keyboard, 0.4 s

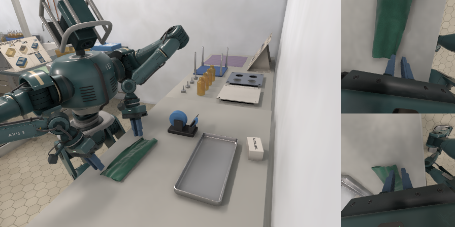R -286 528 601, 38 92 6, -82 31 49, 19. L -168 530 806, 13 92 -36, -82 30 49, 16. Base. Camera 1440, -2 48 88, 100 5 0

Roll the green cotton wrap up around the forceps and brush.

R> d18 r8 s17 i3 j6 z3 L> d21 r8 s5 i3 j6 z8
